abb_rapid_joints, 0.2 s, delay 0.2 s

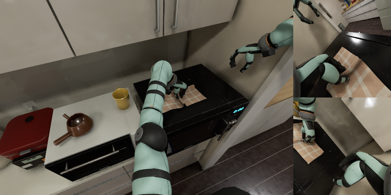R joints 93 92 -68 108 -114 85 -168, 470 -324 172, 0 0 -100, 100 9 0, 30, tips 13 18 104, 18 60 105, 3 60 105. L joints 87 -1 -26 28 103 -99 -28, 546 -110 13, 0 0 -100, 8 100 0, 1, tips 12 -29 105, 18 -42 105, 4 -42 105. Torso joints 382. Camera 149 180 507, 67 -20 -71, -35 -93 -7
T_ROB_R: MoveAbsJ [92.6,91.7,-67.7,108.3,-113.8,84.9,-168.2], vmax, fine, tool0;
T_ROB_R: g_MoveTo 30.1;
T_ROB_R: Set_thumb [12.9,17.7,104.3];
T_ROB_R: Set_index [17.8,60.4,105.5];
T_ROB_R: Set_middle [3.0,60.2,105.2];
T_ROB_L: MoveAbsJ [86.7,-0.7,-25.9,27.6,103.4,-98.9,-28.5], vmax, fine, tool0;
T_ROB_L: g_MoveTo 0.7;
T_ROB_L: Set_thumb [12.2,-29.1,105.3];
T_ROB_L: Set_index [18.4,-42.3,105.4];
T_ROB_L: Set_middle [3.6,-42.5,105.4];
Set_torso [382.2];

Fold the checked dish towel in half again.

T_ROB_R: MoveAbsJ [92.6,91.6,-67.7,108.1,-113.7,84.9,-168.3], vmax, fine, tool0;
T_ROB_R: Set_thumb [12.9,17.8,104.2];
T_ROB_L: MoveAbsJ [86.3,-0.3,-25.8,28.4,103.6,-99.5,-28.0], vmax, fine, tool0;
T_ROB_L: g_MoveTo 0.0;
T_ROB_L: Set_thumb [13.1,-42.4,101.6];
T_ROB_L: Set_index [17.6,-36.8,103.2];
T_ROB_L: Set_middle [3.6,-39.2,103.8];
